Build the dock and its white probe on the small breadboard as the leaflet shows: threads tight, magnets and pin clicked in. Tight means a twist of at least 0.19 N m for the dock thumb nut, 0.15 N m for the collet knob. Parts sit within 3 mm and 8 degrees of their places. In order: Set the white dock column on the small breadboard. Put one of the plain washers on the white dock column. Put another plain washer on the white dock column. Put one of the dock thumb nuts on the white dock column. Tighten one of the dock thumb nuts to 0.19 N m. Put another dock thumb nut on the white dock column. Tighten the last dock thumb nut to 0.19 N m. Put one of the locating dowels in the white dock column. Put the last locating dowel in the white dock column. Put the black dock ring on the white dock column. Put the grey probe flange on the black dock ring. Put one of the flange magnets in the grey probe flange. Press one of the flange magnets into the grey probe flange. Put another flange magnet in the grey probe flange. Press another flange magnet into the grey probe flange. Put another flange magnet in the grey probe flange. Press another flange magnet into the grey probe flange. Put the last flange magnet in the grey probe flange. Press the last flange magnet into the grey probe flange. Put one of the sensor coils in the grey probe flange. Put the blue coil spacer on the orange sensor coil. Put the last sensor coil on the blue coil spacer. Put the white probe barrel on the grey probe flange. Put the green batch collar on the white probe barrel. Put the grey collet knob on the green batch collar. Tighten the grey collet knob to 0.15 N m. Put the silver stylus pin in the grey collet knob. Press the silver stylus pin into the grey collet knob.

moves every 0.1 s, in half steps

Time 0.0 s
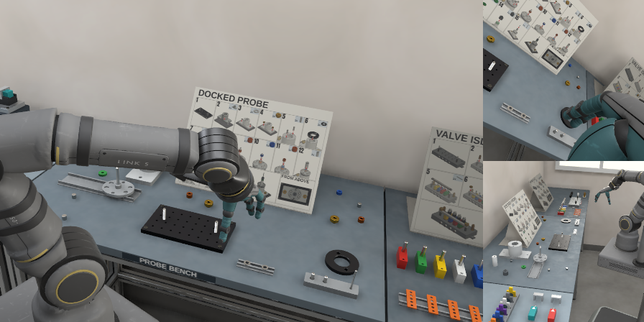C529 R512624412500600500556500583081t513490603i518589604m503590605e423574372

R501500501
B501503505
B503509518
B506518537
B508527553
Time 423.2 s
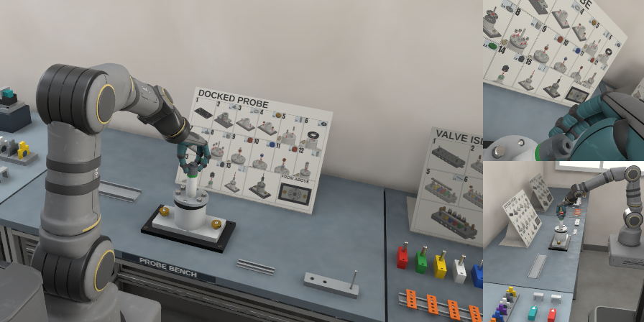C529 R484640486500600500581500559019t512524604i521554606m505556605e450564397

R503502501500520500500
hold
Rt503516495i499494498m500491496
Rt497511496
hold
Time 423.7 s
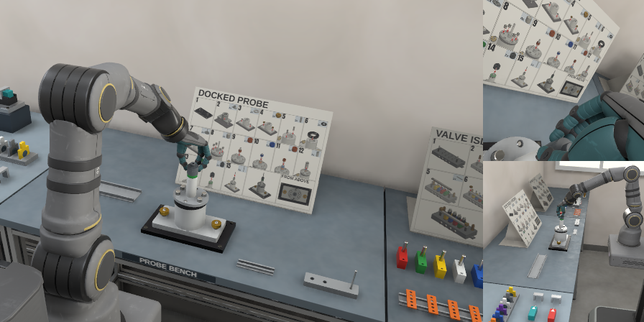C529 R484640486501600501586499552012t521528603i519550604m505555604e450564398

Rt495511496
R502502499498498501500
R502502499498488501500t494511496i500497499
R502502499498476501500
R502502499500466500500
R503502501500462500500t493511497i499498500
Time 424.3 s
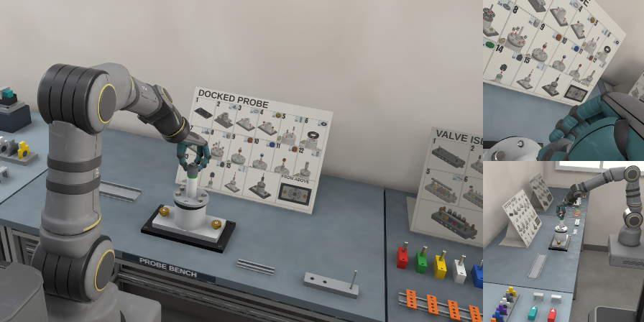C529 R484640486500600500580500559012t520528603i520550604m505555604e450564397

R503500501500470500500
Rt492511496
Rt493511496i500495498m500491497
hold
hold
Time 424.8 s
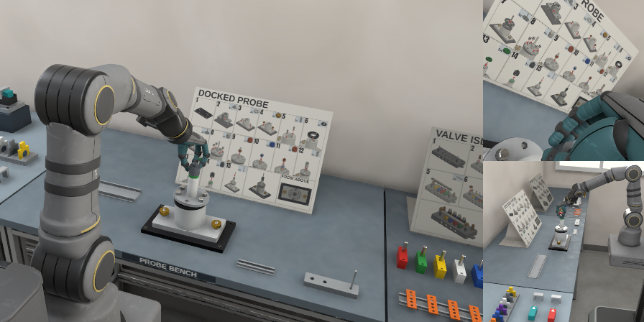C529 R484640487500600500572500569007t516530603i519545603m505555605e450564395

hold
Rt498504499m500495499
Rt501500500i500501500m500499500
Rt500499500i500502500m500501500
Rt500498500i500503501m500502500
Rt499498500i500503501m500502500
Rt499497500i500503501m500503500
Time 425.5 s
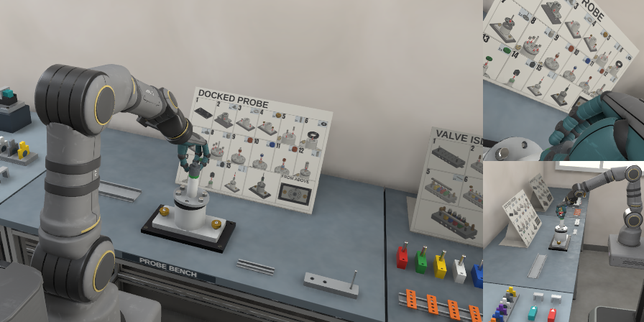C529 R484640486500600500572500569013t517527603i519548603m505558605e450564395

Rt497490501i501511501m500506500
Rt496487501i501512502m500505500
Rt495487501i501511501m500503500
Ri500506501
Rt499499500i500503500
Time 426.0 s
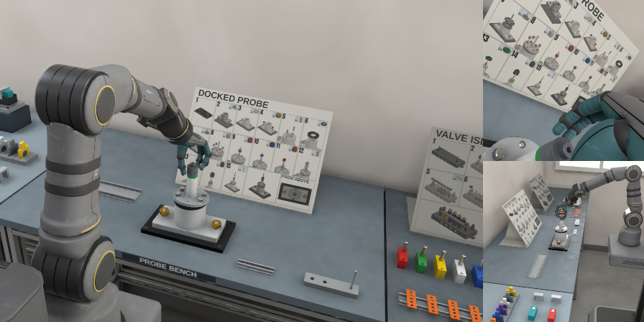C529 R484640486500600500572500569036t512513604i520562605m505563605e450564396

Ri500502500
Rt501503500
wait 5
R500502500
hold
hold
hold
R501500502
hold
hold
R500484500
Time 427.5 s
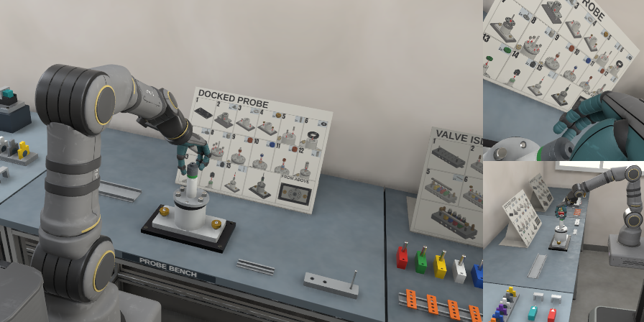C529 R484641486500600500572500569035t513516604i520563605m505563605e450564396

R500470500
R500456500
R503456501
R503466501
hold
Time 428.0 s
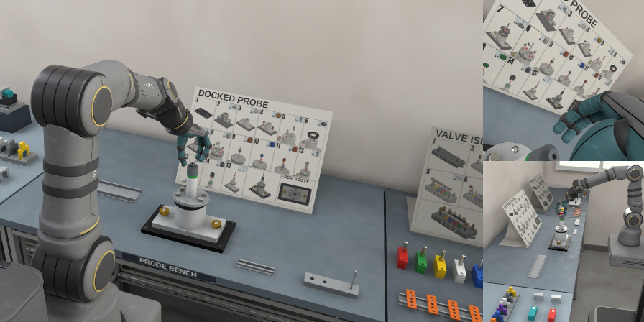C529 R484634486500600500572500569035t513516604i520563605m505563605e449564393

hold
hold
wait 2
Rt500497501i500504501m500497499
Rt500489502i498513502m499486490
Rt500481501i496519501m499475473
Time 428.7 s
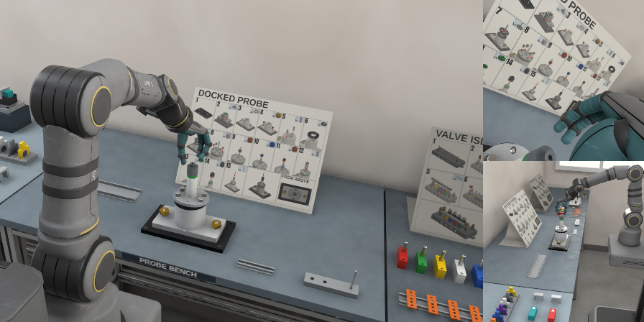C529 R484633486500600500572500569039t513512605i520568606m505558602e449564393

Rt500478498i494520498m500479465
Ri494513497m501489470
Rm501498487
Rm500499494
Rm500500497
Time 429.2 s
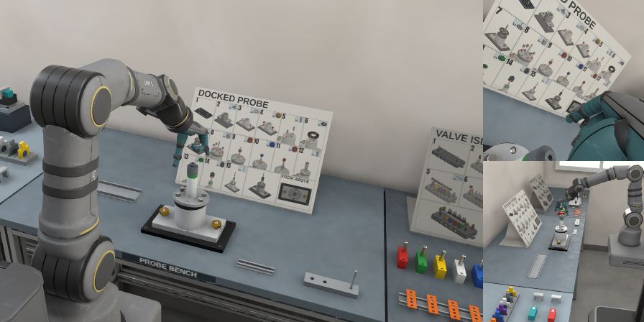C529 R484633486500600500572500569059t512490604i513588604m505537565e449564393

R504496500t500506501i500497501m500500497
R517486493t500511501i500492501
R539474484t500514501i500488501
R575476467500498500500t500512500i500489500
R611486453500496500500t500511500
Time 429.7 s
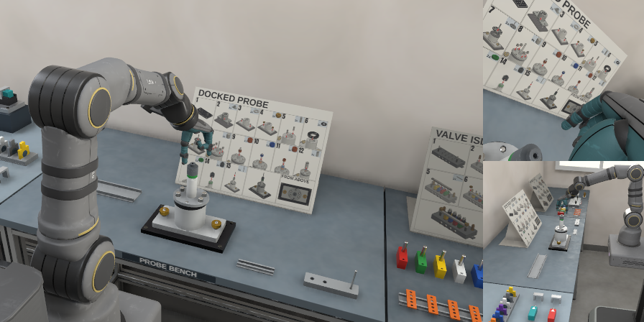C529 R488630485500600500572500570039t513504605i512575606m505537563e449563392

R638502440t500512500i500493499
R652512433500496500500t500512500i500489500
R658516430500496500500t500510500i500488500
R659518429500496500500t500508500i500488500
R661518428500496500500t500501499i500497499
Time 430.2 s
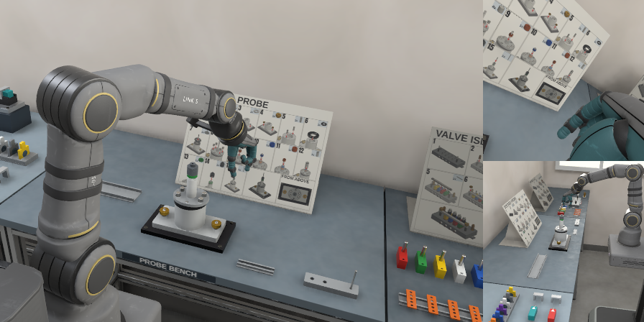C529 R516632472499600500570500572017t513519605i513561605m505537563e453564392

R662518430499496498500t501507498i501492498m500500498
R662518430499494498500t500503500i500496500m500500499
R660518431t500504500i500495500
R659518429501494497500t500508498i501491498m500500498
R659518429t500499500i500501500m500500501
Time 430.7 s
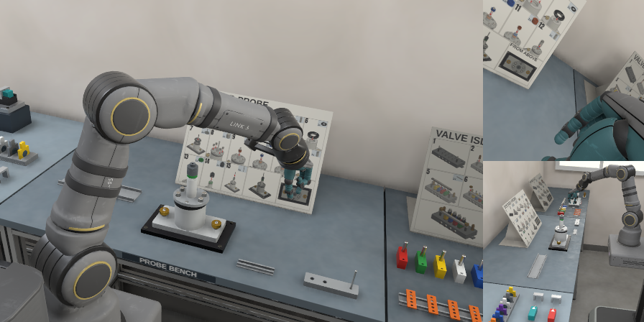C529 R547636458499600499568501574006t513526604i513553604m505537561e466568400

R659520429502496499500i500503501
R658522430502496499500
R652540433500496500500
R639560438499496498500
R606594453499496498500
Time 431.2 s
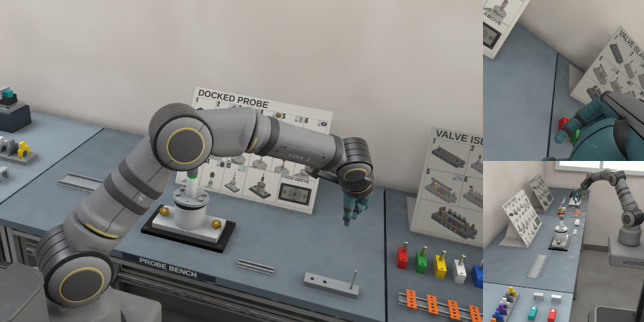C529 R577641444499600500565501576010t513523604i513556605m505537562e488580403

R571616467
R535618484
R515600494
R504564500
R500534500
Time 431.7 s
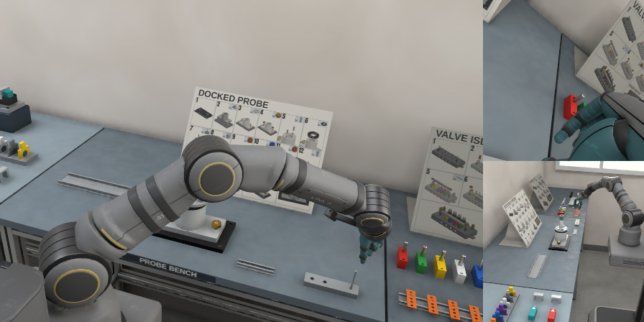C529 R586661440500600500564501577011t513523604i513556605m505537562e498591402

hold
hold
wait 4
R499498503
hold
hold
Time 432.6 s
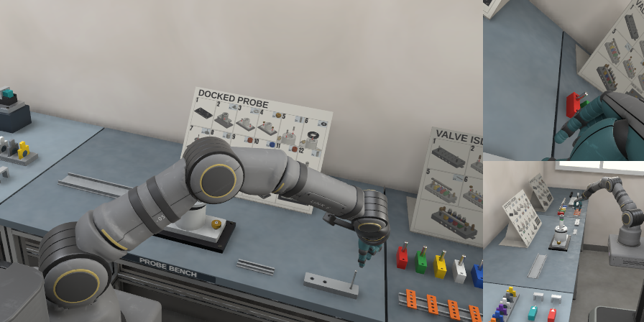C529 R586663440500600500564500576011t513523604i513556605m505537562e498591402

hold
R484514495500490500500
R471532493502482499500
R470554491
R481566494501488502500
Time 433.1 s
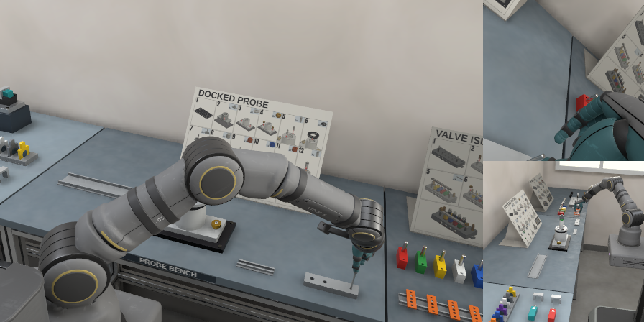C529 R582668439501600500559499581011t513523604i513556605m505537562e498591400

R490566498
R497556499
R498536501500500500500
hold
hold
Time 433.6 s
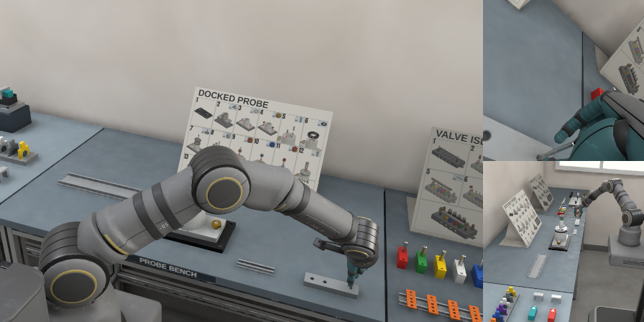C529 R582676439500600500558500582011t513523604i513556605m505537562e501594399

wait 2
Rt500502500i500498500
Rt500505500i500496500
Ri500495500
Ri500495500
Rt500503500i500495500
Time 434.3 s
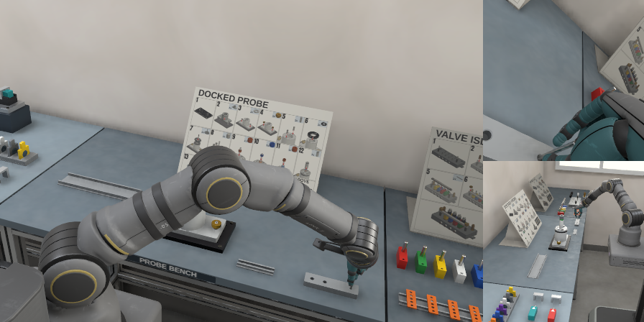C529 R581676439500600500558500582004t513527604i513552605m505537562e501594399

Rt499503500i500496500
Rt499503500
Rt500501500i500498499
Rt501505499i501493498m500500498
Rt500499500i500499500m500500501
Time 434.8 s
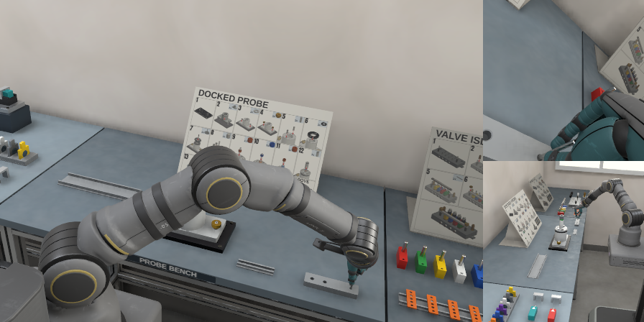C529 R581676439500600500558500582000t513531604i514546605m505537562e501594399

Rt500503499i500497499m500500499
Rt501506498i501495498m500500497
Rm500500497
Rm500500497
Rm500500497
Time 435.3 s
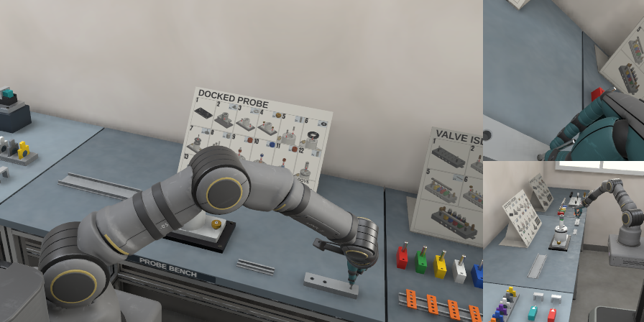C529 R581676439500600500558500582000t513531604i514544605m505537558e501594399

hold
Rm500500497
hold
hold
R501474502
R496448502
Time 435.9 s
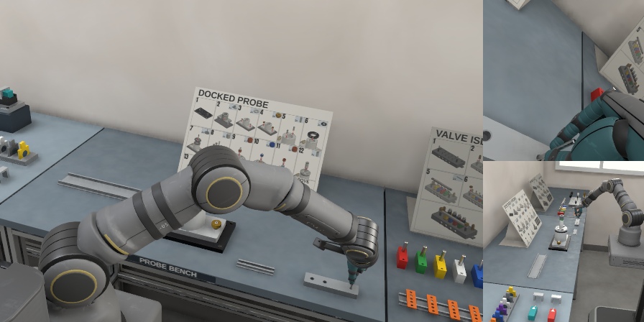C529 R582675439500600500558500582000t513531604i514544605m505537555e501594399

R482414509
R460394519
R424392536
R393402550
R370416562
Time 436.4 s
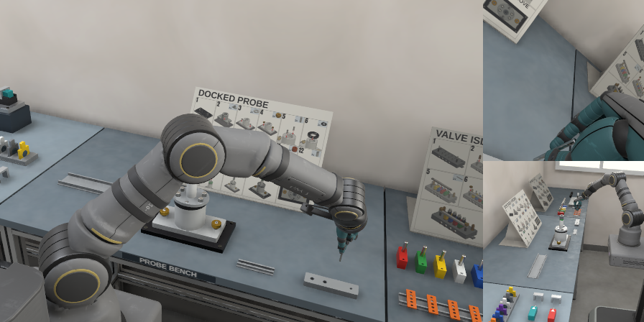C529 R570657444500600500558500582000t513532604i514544605m505537555e490582400

R357426567
R353430569
R353432569
R353432569
R353432569
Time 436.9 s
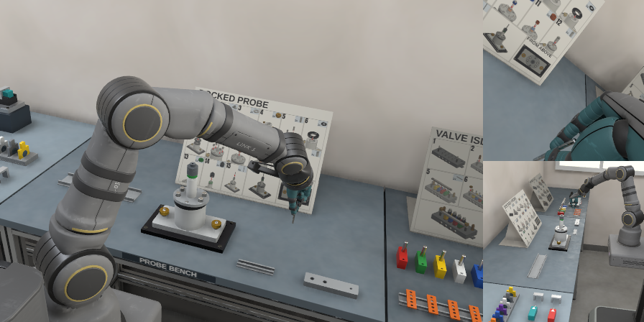C529 R545644456500600500558500582000t513532604i514544605m505537555e469568399

R353432569
R353432569
R354434571
R354432571
R354432571
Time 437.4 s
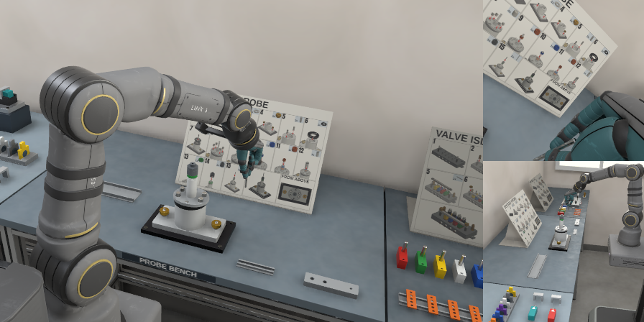C529 R514630471500600500558500582000t513532604i514544605m505537555e453564391

R356432570
R358438566
R367448561
R391472551
R421496539
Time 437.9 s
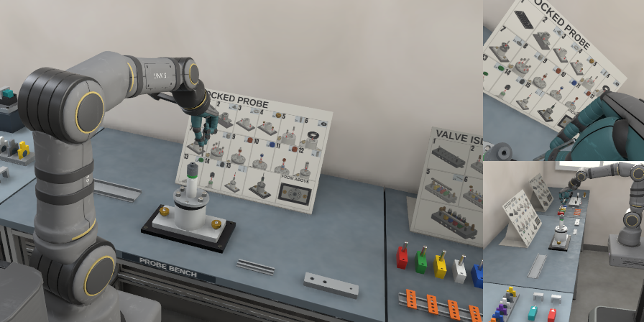C529 R489620483500600500558500582000t513532604i514544605m505537555e448563388

R454510524
hold
hold
hold
hold
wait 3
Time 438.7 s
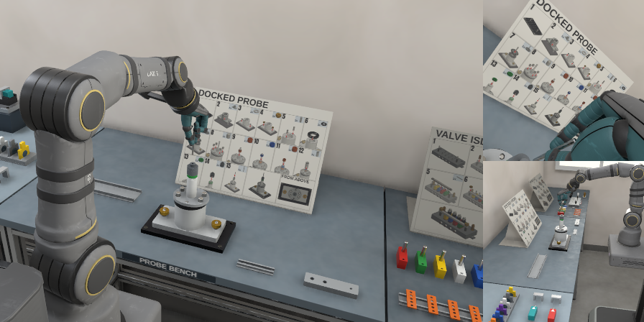C529 R484621486500600500558500582000t513532604i514544605m505537555e448563389

R504502500
hold
hold
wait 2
R500510500503500501500
R500520500504500500500
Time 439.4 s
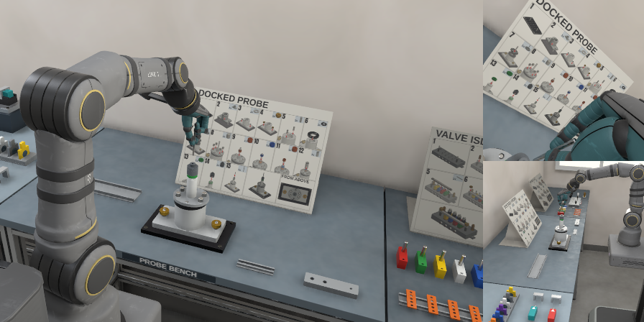C529 R485622486500600500558500582000t513532604i514544605m505537555e448563389

R500528500
R501528502504500500500
R501526502
R501522502
R502522499
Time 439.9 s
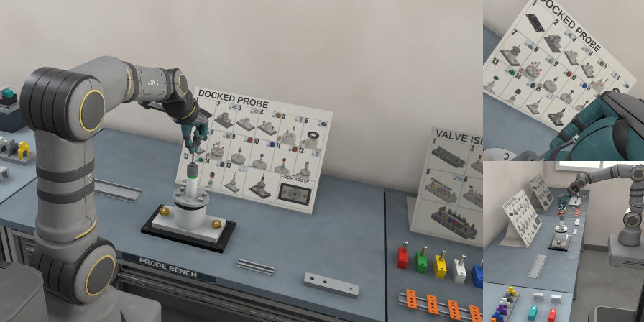C529 R485627486500600503558498582000t513532604i514544605m505537555e448563389

R503520501
R503516501
hold
hold
hold
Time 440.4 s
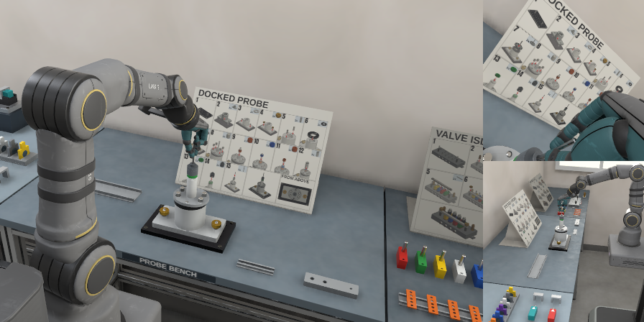C529 R485630486500600503558498582000t513532604i514544605m505537555e449563389

R500500500
hold
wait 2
Rt500502499i500498499
Rt500501500i500499500
Rt500499500i500501500
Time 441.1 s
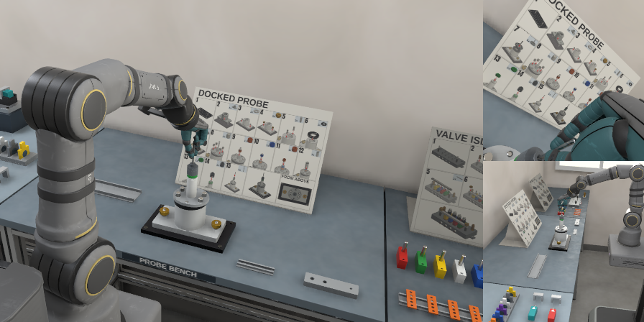C529 R485630486500600503558498582000t513531604i514545605m505537555e448563389

Rt500498500i500502500
Rt500498500i500502500
Rt500497500i499503500
Rt500495500i499507500m500500502
Rt500495500i499508500m500501503
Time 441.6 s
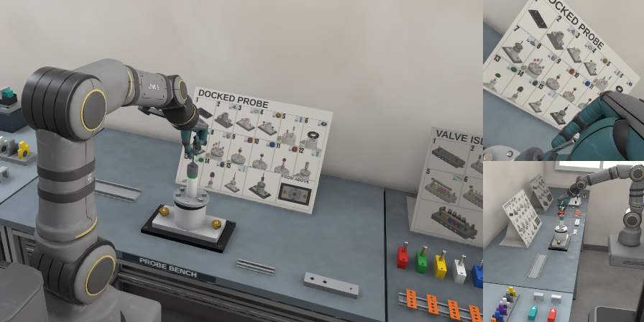C529 R485630486500600503558498582001t513528604i514548605m505537555e448563389

Rm500500504
Rm500501503
Rt500499501i500502501m500500502
Rm500500502
R501490502
R501474502498500501500m500500502
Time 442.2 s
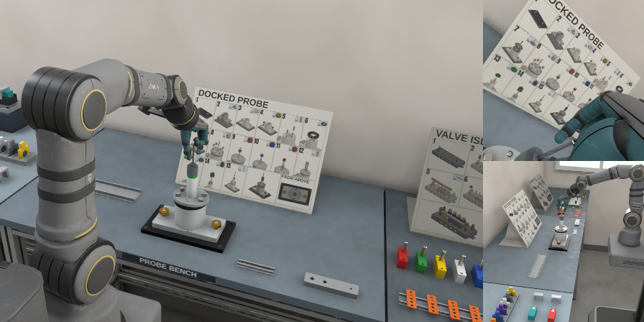C529 R485630486500600503558498582011t512523605i513556606m505537560e448563389

R501456502
R502444499496500500500
R497442495m500499501
R492452486
R489466483
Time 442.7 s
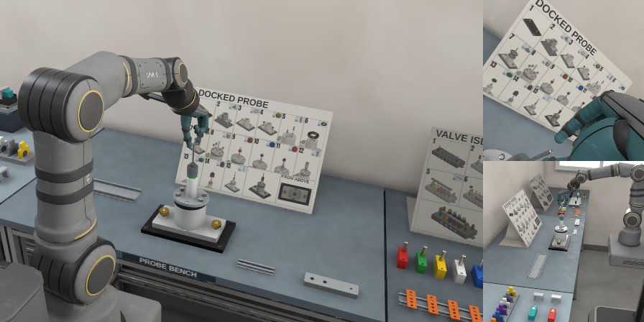C529 R484620485500600501558499582010t512523605i513556606m506536562e448563388

hold
hold
hold
hold
R497506495
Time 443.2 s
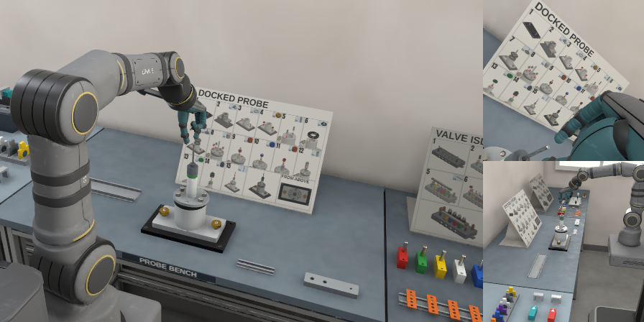C529 R483618483500600501558499582010t512523605i513556606m506536562e447563386

R495514491
R495520491
R498520496
R501518502
R505516504
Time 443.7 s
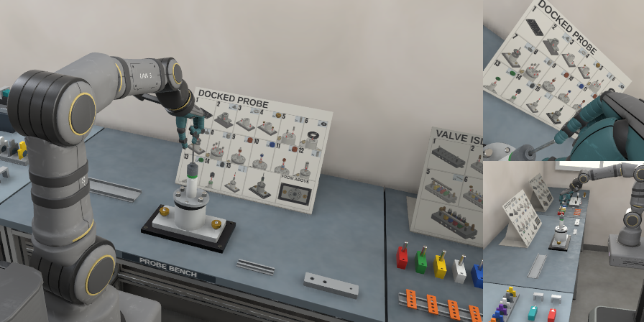C529 R482621482500600501558499582009t512523605i513555605m506536562e446563385

R505518504
R506520503
R505520504
R504520503i499503501
Ri499504501
Ri499505501
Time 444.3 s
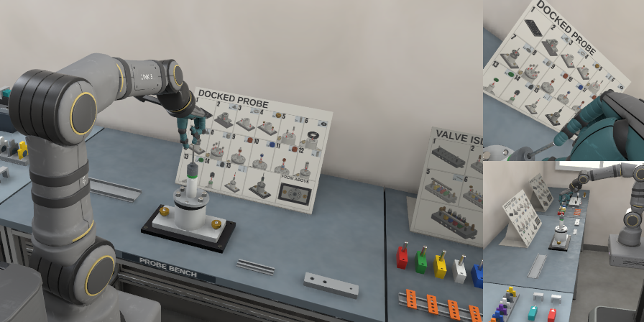C529 R483621483500600502558498582008t512523605i513552604m506536562e447563385

Ri499506501
Ri499507502
R502516499i499507502
R499510498i499508502
R498504496i499508502
R498498496i499508502
R499492498
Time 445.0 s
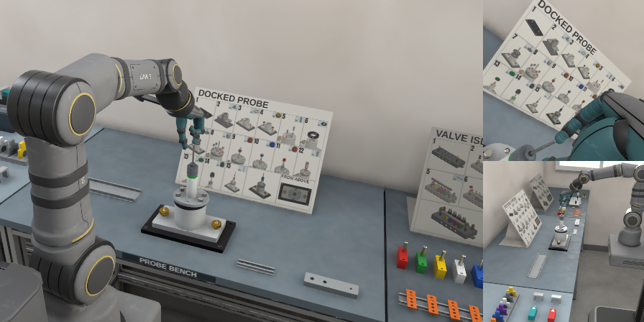C529 R482621482500600502558499582010t512523605i512556606m506536562e446563385

R501482502i499506501
R505476504
R505478504i500497500
Ri501495499
Ri501495499
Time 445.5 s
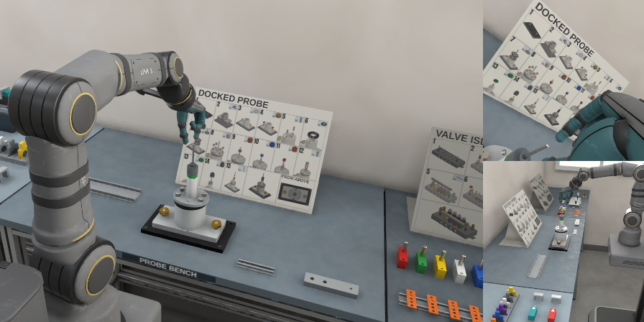C529 R483618483500600501558499582011t512523605i512557606m506536562e446563385

hold
hold
R497478499t500497500i500502500
R489458497t500492500i500507500
R462442488t501487500i500513500
R437444479t501483500i500516500
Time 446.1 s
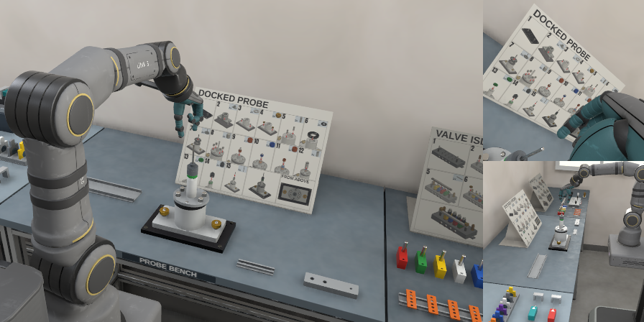C529 R480612482500600501558499582024t513514605i513565606m506536562e446563384

R426454476i500513500
R433466477
R455480483
hold
hold
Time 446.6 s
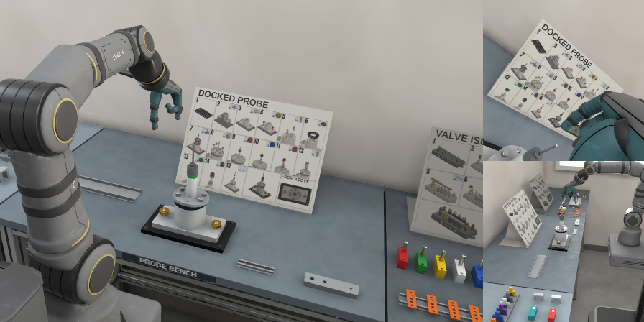C529 R469606478500600501558499582040t513504605i513575606m506536562e443563378

hold
R501500502
hold
hold
hold
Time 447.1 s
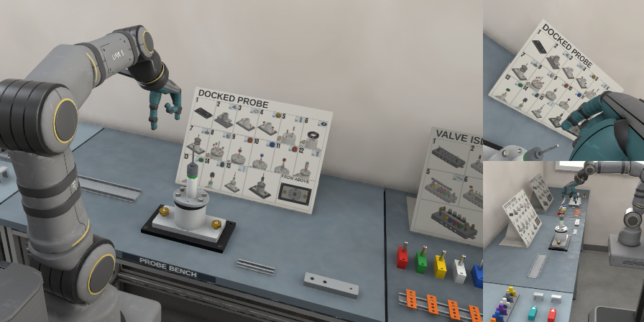C529 R469606478500600501558499582040t513503605i513576606m506536562e443563378

hold
hold
hold
hold
hold
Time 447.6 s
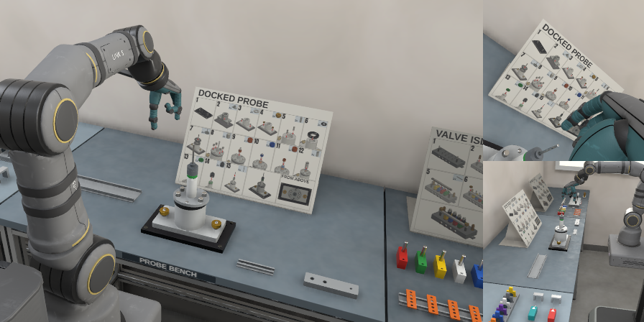C529 R469606478500600501558499582040t513503605i513576606m506536562e443563378

done
